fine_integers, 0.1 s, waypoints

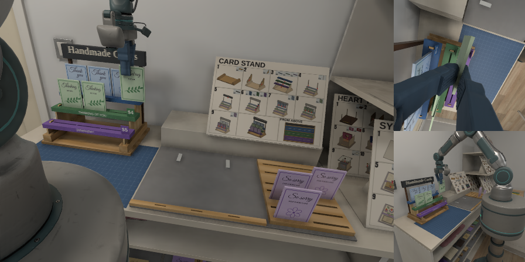R 597 -161 296, -1 -1 -100, -93 37 0, 4. Base. Camera -216 -193 478, 86 -25 -45, -24 -97 8
59677,-16079,29647,17608,-25896,90,353,0,0,0

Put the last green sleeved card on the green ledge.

61534,-13929,28898,18014,-26134,855,0,5,-88,1
